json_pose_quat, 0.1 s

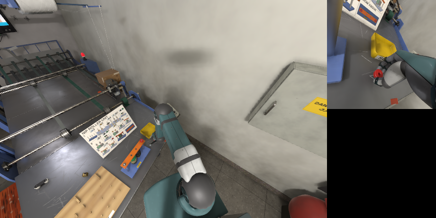R 575 37 28, 0 0 -100, 100 4 0, 21, tips 15 27 124, 24 64 125, 6 62 125. Base. Camera 19 146 993, 68 -24 -69, -33 -94 0
{"arm": {"position": [0.575, 0.037, 0.028], "rotation": [0.001, 0.691, 0.723, 0.000], "gripper": 0.021, "thumb": [0.015, 0.027, 0.124], "index": [0.024, 0.064, 0.125], "middle": [0.006, 0.062, 0.125]}, "base": [0.000, 0.000, 0.000]}

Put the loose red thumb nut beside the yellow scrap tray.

{"arm": {"position": [0.575, 0.036, 0.020], "rotation": [0.003, 0.691, 0.723, 0.002], "gripper": 0.006, "thumb": [0.017, 0.042, 0.121], "index": [0.023, 0.055, 0.124], "middle": [0.006, 0.057, 0.123]}}
